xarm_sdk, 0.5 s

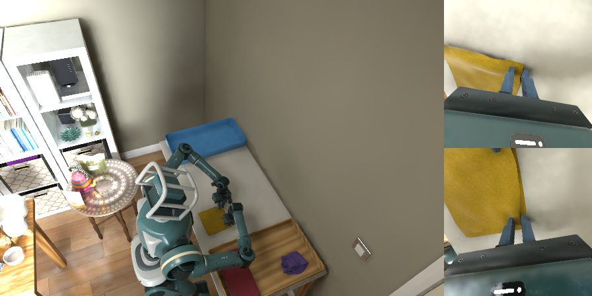R 405 70 776, -10 15 -98, 99 10 -9, 15. L 401 196 776, -8 -14 -99, 99 8 -9, 17. Base. Camera -37 -758 2451, 27 62 -73, 93 -36 4
right.set_servo_cartesian([404.8, 70.5, 775.7, -174.9, -8.9, 94.9])
right.set_gripper_position(118)
left.set_servo_cartesian([401.0, 196.3, 776.1, -174.5, 7.7, 95.2])
left.set_gripper_position(131)
base.move(0.0, 0.0, 0.0)

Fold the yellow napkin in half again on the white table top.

right.set_servo_cartesian([407.1, 69.9, 774.2, -172.5, -8.9, 95.1])
right.set_gripper_position(198)
left.set_servo_cartesian([401.5, 196.8, 775.9, -175.6, 7.5, 95.1])
left.set_gripper_position(190)
base.move(0.0, -0.2, 0.0)
